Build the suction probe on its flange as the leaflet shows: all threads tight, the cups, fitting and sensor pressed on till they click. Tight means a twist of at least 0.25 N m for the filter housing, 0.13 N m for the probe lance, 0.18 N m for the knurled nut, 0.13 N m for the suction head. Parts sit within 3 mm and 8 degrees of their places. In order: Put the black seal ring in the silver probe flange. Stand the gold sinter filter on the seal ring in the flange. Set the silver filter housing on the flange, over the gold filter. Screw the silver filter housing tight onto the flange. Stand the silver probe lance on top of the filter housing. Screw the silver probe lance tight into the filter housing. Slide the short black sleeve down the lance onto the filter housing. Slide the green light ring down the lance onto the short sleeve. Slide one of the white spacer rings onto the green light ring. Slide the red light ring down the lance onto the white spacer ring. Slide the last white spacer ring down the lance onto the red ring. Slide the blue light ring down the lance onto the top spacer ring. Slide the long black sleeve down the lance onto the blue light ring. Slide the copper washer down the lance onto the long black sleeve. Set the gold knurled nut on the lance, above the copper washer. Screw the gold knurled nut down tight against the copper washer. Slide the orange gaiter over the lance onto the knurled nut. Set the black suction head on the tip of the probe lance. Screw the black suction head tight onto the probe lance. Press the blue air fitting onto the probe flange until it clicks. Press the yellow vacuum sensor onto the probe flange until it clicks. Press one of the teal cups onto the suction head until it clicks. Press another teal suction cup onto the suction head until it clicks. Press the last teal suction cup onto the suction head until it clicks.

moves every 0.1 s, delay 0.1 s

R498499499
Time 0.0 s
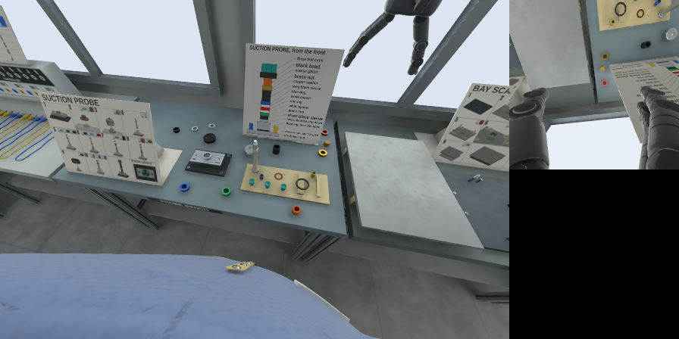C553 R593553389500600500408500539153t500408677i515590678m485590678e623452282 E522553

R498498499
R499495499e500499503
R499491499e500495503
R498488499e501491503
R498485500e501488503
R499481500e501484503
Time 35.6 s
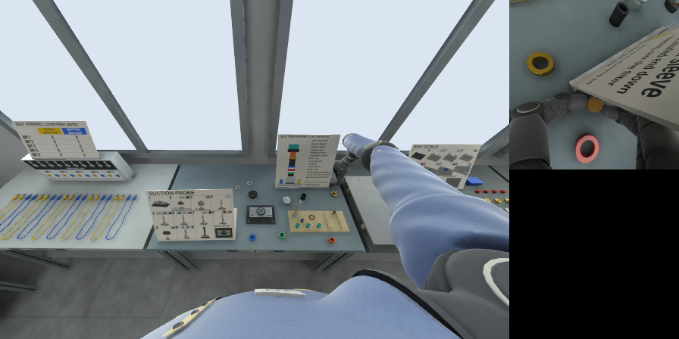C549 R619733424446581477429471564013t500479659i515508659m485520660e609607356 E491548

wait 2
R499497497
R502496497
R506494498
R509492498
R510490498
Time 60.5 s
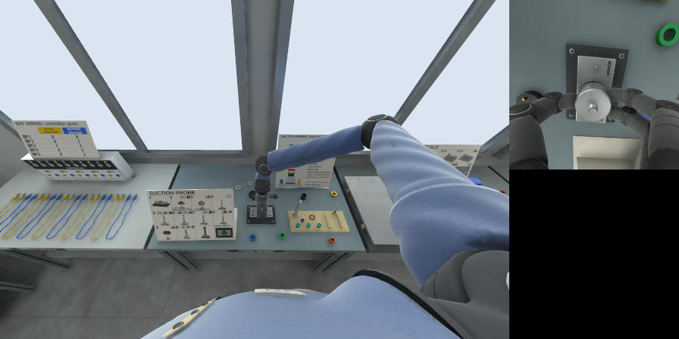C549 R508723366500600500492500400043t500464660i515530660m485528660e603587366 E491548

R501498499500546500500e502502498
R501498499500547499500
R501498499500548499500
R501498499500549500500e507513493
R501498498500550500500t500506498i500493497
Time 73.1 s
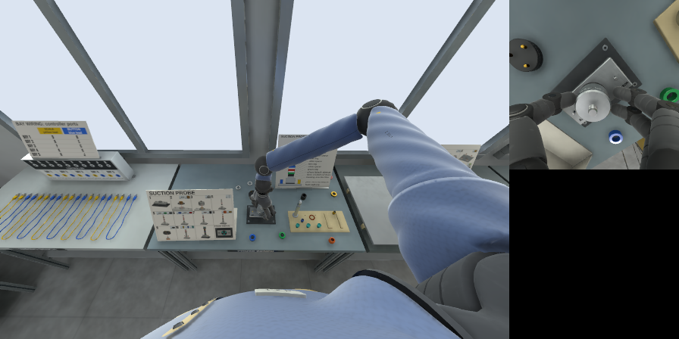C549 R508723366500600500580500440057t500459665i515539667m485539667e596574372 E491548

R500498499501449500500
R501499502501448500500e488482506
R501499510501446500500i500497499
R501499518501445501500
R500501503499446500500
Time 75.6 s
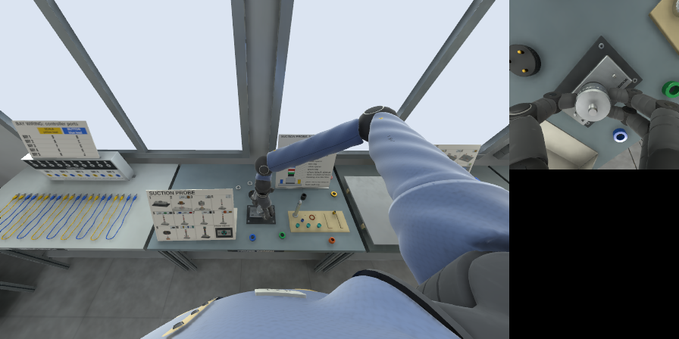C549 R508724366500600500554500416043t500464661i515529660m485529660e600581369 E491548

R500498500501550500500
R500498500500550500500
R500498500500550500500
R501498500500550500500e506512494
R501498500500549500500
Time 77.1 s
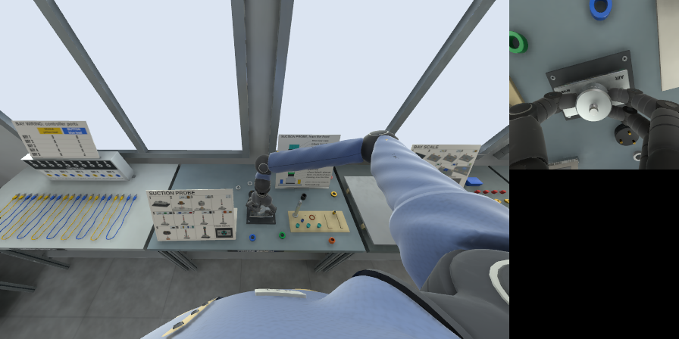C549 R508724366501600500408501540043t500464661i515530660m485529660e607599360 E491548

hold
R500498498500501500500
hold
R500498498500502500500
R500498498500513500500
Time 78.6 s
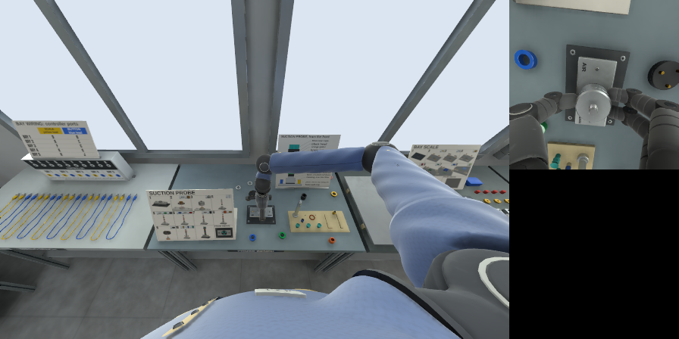C549 R508724367500600500498500600042t500464661i515529660m485529660e610607356 E491548

Rt500508498i500493496m500490496
R499499499500500500500
hold
hold
hold
R500498498500503500500t500507498i500494497m500491496
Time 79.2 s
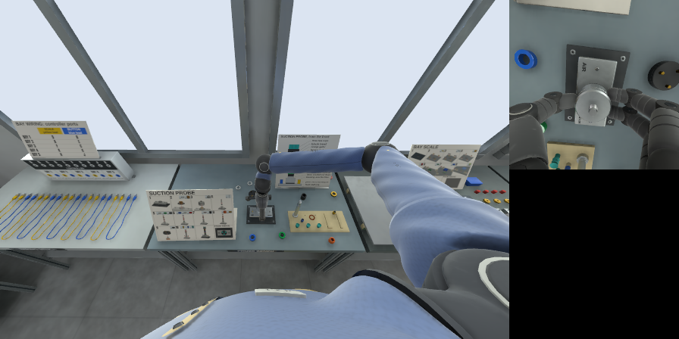C549 R507724367500600499496501600042t500464661i515529659m485529660e609607356 E491548

R501498498500505500500t500503499i500497499m500496499
R501498498500506499500t500499501i500501500m500501500
R501497498500505499500t500499502i500502500m500502500
R500491498t500497505i500503500m500503500e501488505
R501483498501502500500t500496507i500504501m500504501e502476510
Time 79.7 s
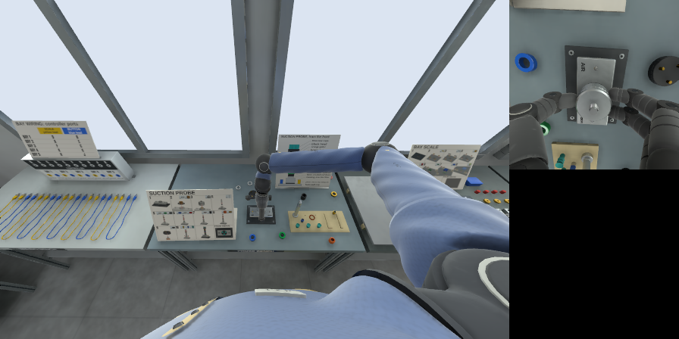C549 R508723366500600499503501600047t500463663i515532660m485532660e609606356 E491548

R503473499t500496506i500505506m500508507e505469511
R508468499500500500500t500498501i500507508m500507507e509463510
R521465499499499500500t500497499i500505505e523463502
R535465498499499500500t500500497i500502502e536467492
R544465497499499500500t500499499
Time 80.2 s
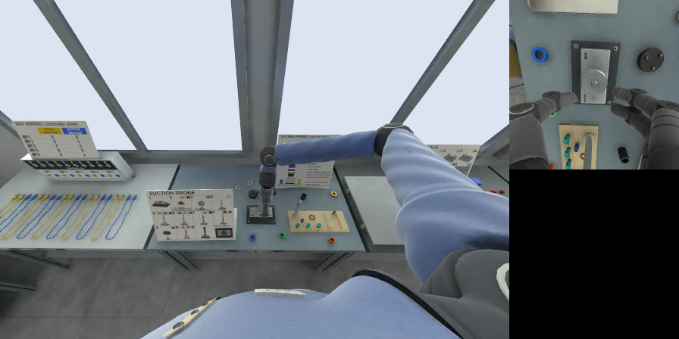C549 R515709366500600500503500600059t500458667i515539667m485539667e614591360 E491548

R546464497499498500500t500505495i500496494m500495494
R546464498t500514492i500488493m500488493
R545464498500498499500t500513493i500488494m500488494
R544465497500498499500i500489498m500490498e542474473
R543468496499498499500i500494499e540474472
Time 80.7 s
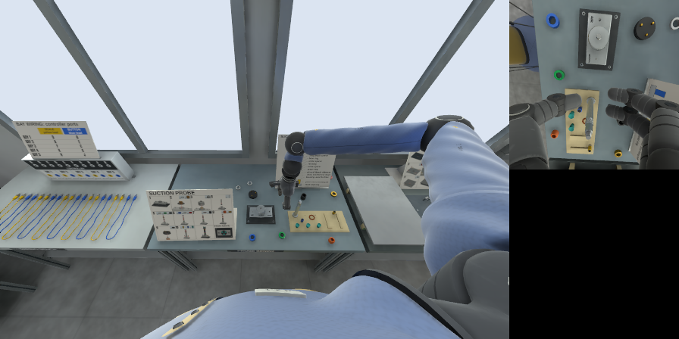C549 R538690365499600500500500600036t500470659i515529660m485529660e637578349 E491548

R540475496i500496500m500496500e534469475
R535483496499499499500t500502500e527466480
R526493498t500504500e520473485
R517501498t500503500e513486489
R509503498
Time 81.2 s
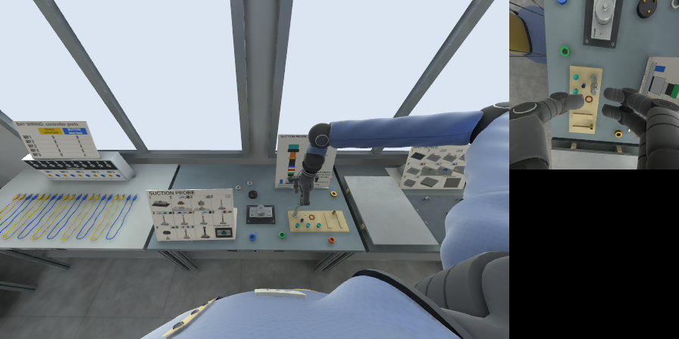C549 R556682364500600500498500600027t500474659i515524660m485524660e653562338 E491548

hold
hold
hold
hold
R498507498501499500500
R498517498
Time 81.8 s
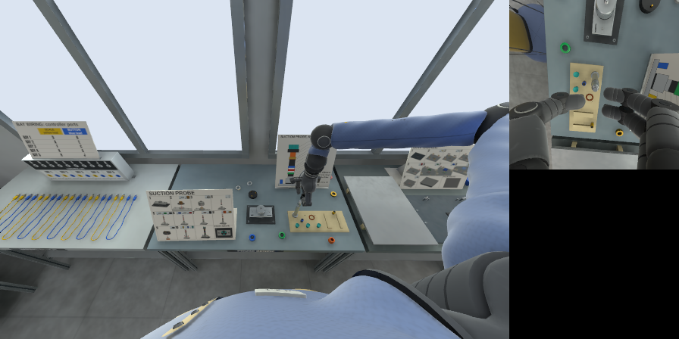C549 R558683364500600499498501600027t500475659i515524660m485524660e654561336 E491548

R498527498501500500500
R498532499
R499537498e496518501
R499537498e496517501
R499532498e497516500
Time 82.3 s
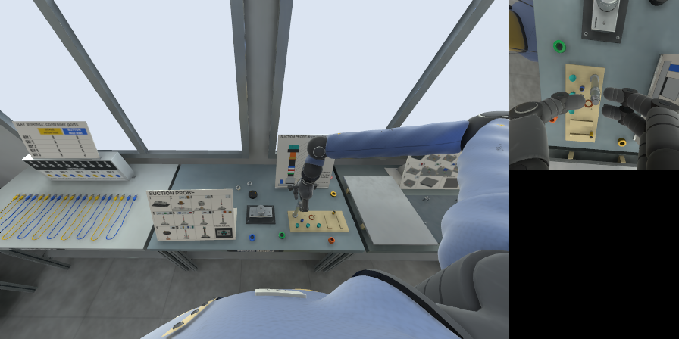C549 R557698364500600500498500600026t500475659i515523660m485524660e652569338 E491548

R500526499t500503500i500496500m500496500
R499519499t500504500i500495500m500495500
R499512499t500504500i500495500m500495500
R499505498t500504500i500495500m500495500
Rt500503500i500495500m500495500
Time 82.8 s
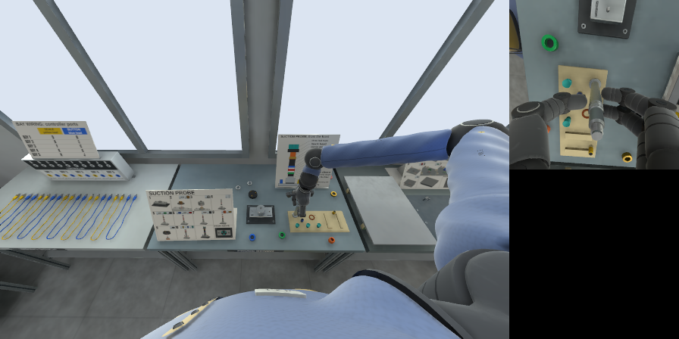C549 R558711363500600500498500600019t500478659i515519660m485519660e649575339 E491548

R499499499t500503500i500495500m500495500
Rt500504500i500495500m500495500
Rt500501500i500495500m500499500
Rt500499500i500495500
Rt500501499i500499499m500498499
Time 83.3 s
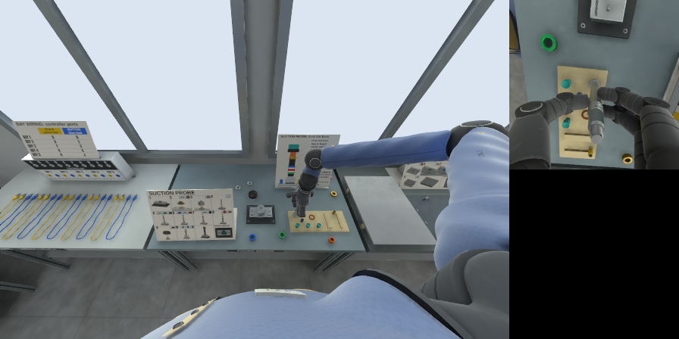C549 R558711364500600500498500600010t500482659i515513660m485515661e649576339 E491548

Rt500504497i500499498m500496498
R499498498t500506497i500498498m500495498
R499491498
R498483499500498500500
R495480499500488500500t500505498m500495498
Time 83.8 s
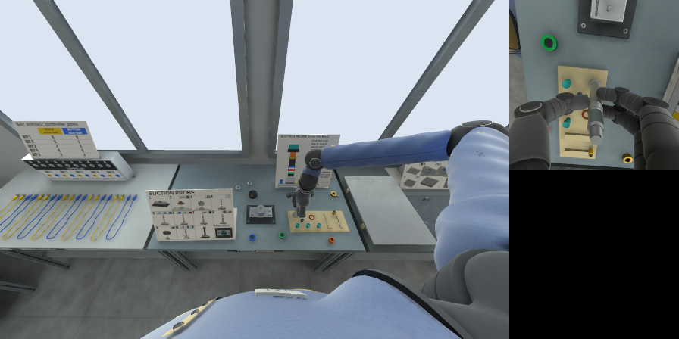C549 R558711363500600500498500600009t500482658i515512660m485514660e650575338 E491548

R491482499500477500500i500496499e497489505
R488486499500467500500t500505497i500496498m500494497e493490508
R487490500500461500500t500506497i500495497e492491509
R487492499500458499500m500493497
R488492499500458499500
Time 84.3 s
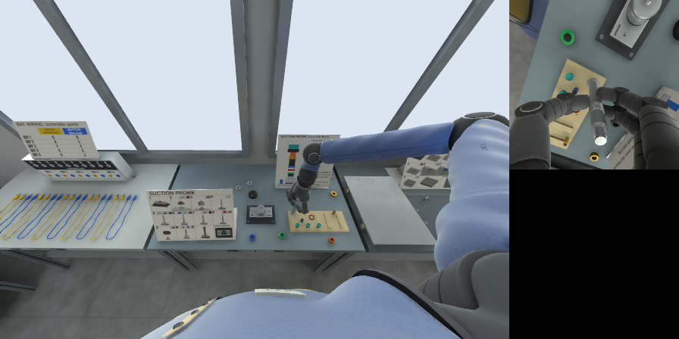C549 R553703364499600500454499589008t500483658i515512660m485514660e648570342 E491548

R487491499500458500500
R487491500500458500500e492494508
R487492500500458500500e492491509
R487492500500458500500e491491509
R487492499500459500500e492492508
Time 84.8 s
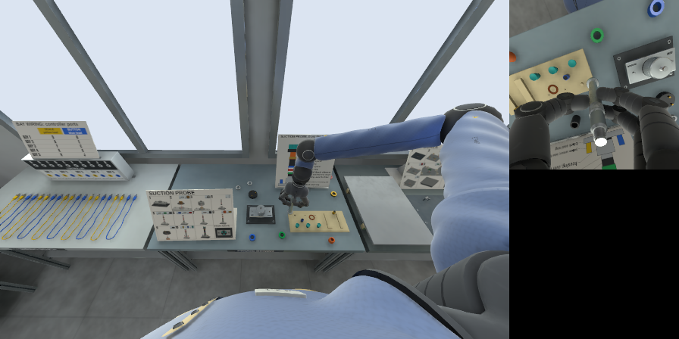C549 R547700364499600500405499532008t500483658i515512660m485514661e642567347 E491548

R487492499500458500500e491494508
R487491500500458500500e489492509
R486491499500458500500e489493509
R486491499501458500500e490493508
R487493499501458500500e490492508
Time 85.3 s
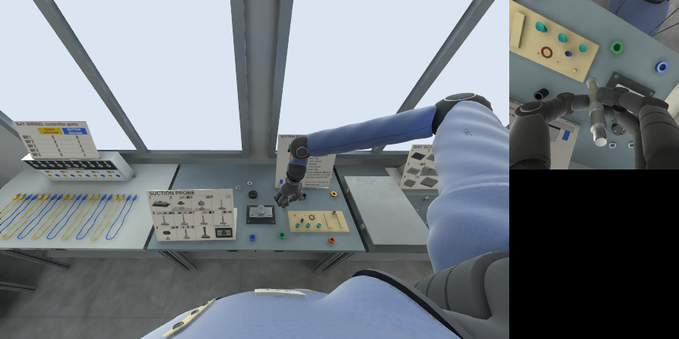C549 R540696364499600499410499457008t500483658i515512660m485514661e636563352 E491548

R487492500500457500500e488490509
R487492500500458500500e489491508
R487492500500458500500e488492508
R487493499500459500500e489494507
R486492499500458500500e488492508
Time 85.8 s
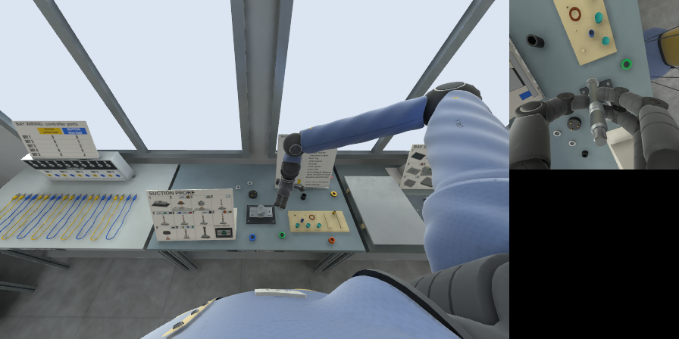C549 R534693365500600499465499406008t500483658i515512660m485514661e629558357 E491548

R486492499501458500500e488491508
R487493500501458500500
R487492500500458500500
R487492500500458500500e487489508
R486493499500458500500e484489509
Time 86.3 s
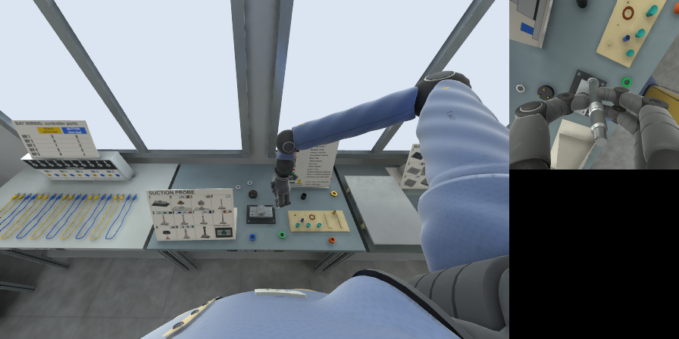C549 R528689365500600499540499408008t500483658i515512660m485513661e622553362 E491548

R485493500500458500500e485491508
R486493500500458500500e485493507
R487494500500458500500t500505498m500493496e487492506
R487494499500457500500e486492506
R486493500501458500500e486490506
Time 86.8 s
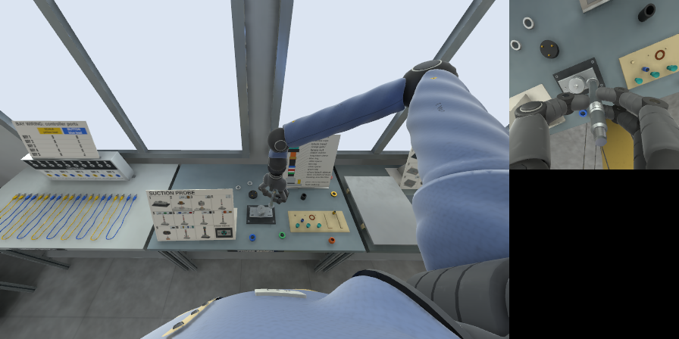C549 R521687366501600499593499462008t500483658i515512660m485513661e613547366 E491548

R486494500501458500500e485490506
R486495499500458500500e487492505
R486495500500458500500e486491505
R485497500500458500500e486493505
R485497500500460500500e486492505
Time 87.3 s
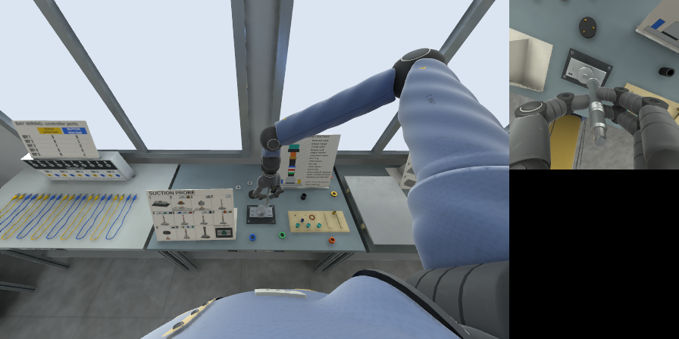C549 R514685366501600500593499538008t500483658i515512660m485513660e604542370 E491548

R486501499500470500500e485497505
R487503500500481500500
R491503499500491500500
hold
hold
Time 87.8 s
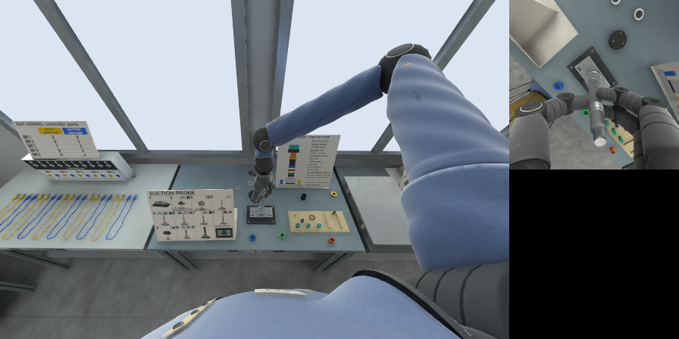C549 R508686367501600500565499576008t500483658i515512660m485513660e596541373 E491548

hold
hold
R499499499
hold
hold
R498505498501500498500
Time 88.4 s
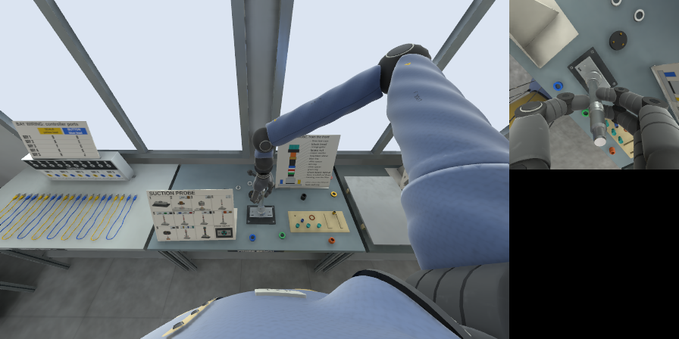C549 R508686367501600501565499576008t500483658i515512660m485513660e596541373 E491548

R497512498501500496500
R497515498501500496500
R497514499
R499511499501500499500
R500507498
